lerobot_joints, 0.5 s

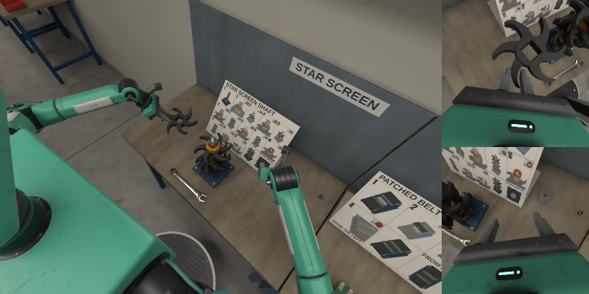R joints 26 43 -39 115 -139 73 18, 580 -207 197, 48 26 -84, 48 -88 0, 78. L joints 20 59 -32 111 -112 61 -15, 558 317 197, 37 -39 -84, -73 -68 0, 20. Torso joints 778. Base. Camera 147 -255 956, 46 30 -83, 57 -82 2
{"right_j1.pos": 26.5, "right_j2.pos": 43.0, "right_j3.pos": -38.9, "right_j4.pos": 115.1, "right_j5.pos": -139.1, "right_j6.pos": 72.7, "right_j7.pos": 18.0, "right_grip.pos": 71, "left_j1.pos": 20.4, "left_j2.pos": 59.5, "left_j3.pos": -31.7, "left_j4.pos": 110.8, "left_j5.pos": -111.7, "left_j6.pos": 60.8, "left_j7.pos": -15.1, "left_grip.pos": 18, "t1.pos": 778.1, "forward.pos": 0.0, "left.pos": 0.0, "turn_left.pos": 0.0}

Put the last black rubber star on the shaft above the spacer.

{"right_j1.pos": 26.6, "right_j2.pos": 38.4, "right_j3.pos": -38.1, "right_j4.pos": 95.5, "right_j5.pos": -144.3, "right_j6.pos": 61.3, "right_j7.pos": 16.5, "right_grip.pos": 71, "left_j1.pos": 32.2, "left_j2.pos": 52.1, "left_j3.pos": -34.0, "left_j4.pos": 119.4, "left_j5.pos": -112.9, "left_j6.pos": 75.2, "left_j7.pos": -6.2, "left_grip.pos": 0, "t1.pos": 778.0, "forward.pos": -0.2, "left.pos": 0.0, "turn_left.pos": 0.0}
